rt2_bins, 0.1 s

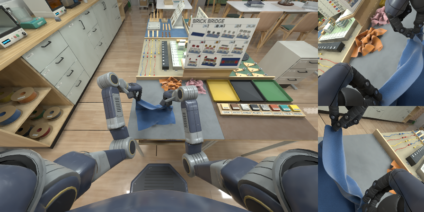R 504 -54 104, 0 0 -100, 89 45 0, 0, tips 18 42 123, 24 54 125, 7 51 124, -10 43 56, -22 41 51. L 533 134 127, 0 0 -100, -75 66 0, 0, tips 14 -43 124, 26 -47 125, 6 -50 125, -10 -43 56, -22 -42 51. Base. Head 0 54. Camera 106 0 645, 58 0 -81, 0 -100 0

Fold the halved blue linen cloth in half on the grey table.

0 134 124 132 128 128 135 255 128 128 128 128 128 128 128 128 128 128 128 128 128 128 128 130 128 129 128 128 128 255 128 128 128 128 128 128 128 128 128 128 128 128 128 128 128 128 128 128 128 128
